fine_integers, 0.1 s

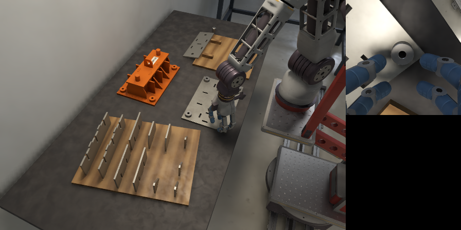R 556 298 46, 0 0 -100, -77 64 0, 38, tips 19 -27 147, 18 27 147, -18 24 145, -18 -24 146. Base. Camera 469 967 840, 27 -60 -75, -92 -40 0
55580,29800,4603,-13341,28392,-8,3804,1861,-2691,14702,1842,2713,14656,-1842,2358,14548,-1842,-2361,14610,0,0,0

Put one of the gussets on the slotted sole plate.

56076,32417,7403,-14446,27846,-5,3796,1862,-2749,14724,1842,2639,14691,-1842,2638,14699,-1842,-2638,14654,0,25,1
